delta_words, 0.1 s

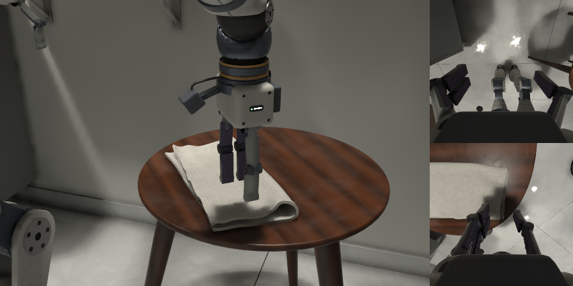R 33 326 602, 0 100 1, 32 1 -95, 48. L -421 222 1003, 0 100 0, 94 0 -34, 120. Camera 874, -1 41 91, 100 2 0

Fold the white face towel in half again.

R down 2 near 1 tipaway 0 L right 0
